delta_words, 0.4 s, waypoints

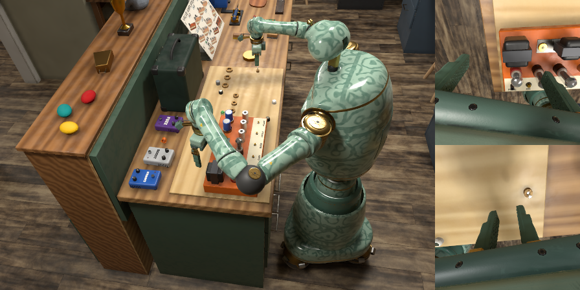R 113 1170 1678, 1 100 -1, 8 1 100, 28. L -129 1036 931, 0 100 0, 44 0 90, 110. Base. Camera 2079, -6 73 68, 100 8 0

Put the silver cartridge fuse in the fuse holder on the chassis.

R right 8 down 38 away 43 tipaway 1 cw 3 L right 0
